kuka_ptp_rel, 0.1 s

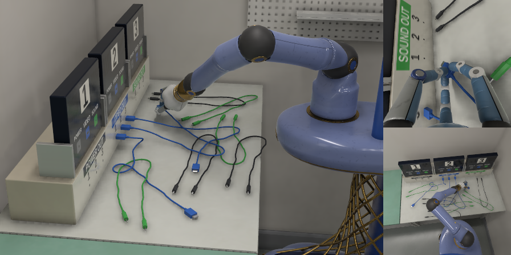R joints -46 68 -56 110 29 -3 -132, 615 -136 846, 51 -63 -59, -37 46 -81, 9, tips 0 -6 143, 16 3 146, -16 3 146. Torso joints 522. Base. Camera 303 1726 1645, 10 -90 -42, -99 -12 1

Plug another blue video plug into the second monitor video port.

PTP_REL {A1 0.09, A2 -1.38, A3 0.69, A4 0.92, A5 -1.07, A6 -1.57, A7 -0.74}
GRIP(0.0)
SET_thumb({thumb_x 0.0, thumb_y -1.3, thumb_z 0.4})
SET_index({index_x 1.0, index_y 0.0, index_z 1.0})
SET_middle({middle_x -1.0, middle_y 0.0, middle_z 1.1})
